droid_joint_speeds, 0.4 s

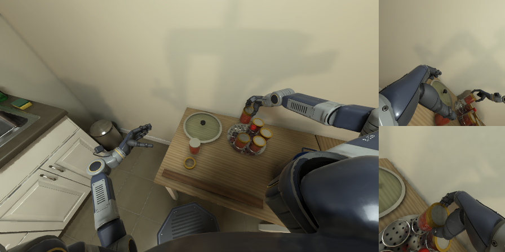R joints 72 90 -116 70 91 -27 15, 555 -508 190, 5 2 -100, 98 -21 4, 63, tips 15 9 125, 24 87 125, 6 86 125, -10 43 56, -22 42 51. L joints 9 2 8 90 86 -68 0, 479 90 235, 4 -100 -7, -100 -4 0, 96, tips 15 12 123, 21 -106 124, 4 -106 125, -12 -107 122, -27 -102 104. Torso joints 689. Base. Camera 107 -19 743, 60 -14 -79, -23 -97 0

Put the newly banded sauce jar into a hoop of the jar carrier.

[-0.09, -0.25, -0.14, -0.21, -0.09, 0.21, -0.03, 0.51, 0.000, 0.000, 0.000, 0.000, 0.000, 0.000, 0.000, 0.000, 0.000, 0.000, 0.000, 0.000, 0.000, 0.000, 0.000, 0.00, 0.00, 0.00, 0.00, 0.00, 0.00, 0.00, 0.00, 0.000, 0.000, 0.000, 0.000, 0.000, 0.000, 0.000, 0.000, 0.000, 0.000, 0.000, 0.000, 0.000, 0.000, 0.000, -0.001, 0.000, 0.000, 0.000]
